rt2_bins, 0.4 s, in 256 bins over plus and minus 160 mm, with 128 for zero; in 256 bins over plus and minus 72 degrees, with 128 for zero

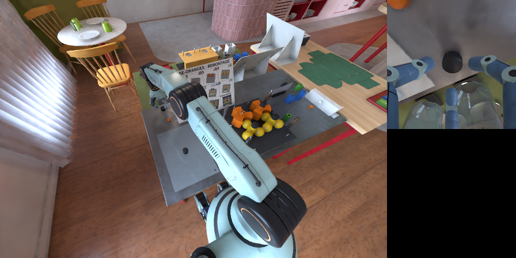R 666 150 850, 4 -5 -100, 87 50 1, 51, tips 0 -34 146, 29 17 146, -29 17 146. Base. Camera 38 183 1489, 49 -21 -85, -38 -92 0

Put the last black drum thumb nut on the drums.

0 129 128 120 129 128 128 163 128 128 128 128 128 128 128 128 128 128 128 128
